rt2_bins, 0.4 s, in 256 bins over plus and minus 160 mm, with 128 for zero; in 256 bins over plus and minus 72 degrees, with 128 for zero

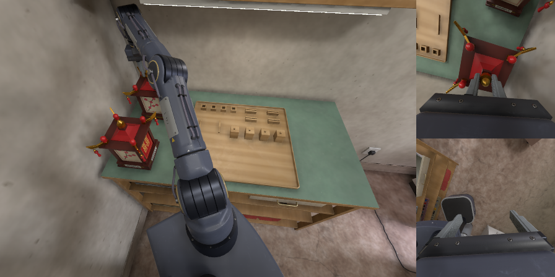R 342 -463 348, 0 0 -100, 0 -100 0, 110. L 93 811 239, 0 0 -100, -92 40 0, 26. Base. Head 62 55. Camera 5 65 723, 27 51 -82, 88 -47 0

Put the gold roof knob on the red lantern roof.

0 128 128 128 128 128 128 0 128 128 127 129 128 127 255 128 128 128 128 128
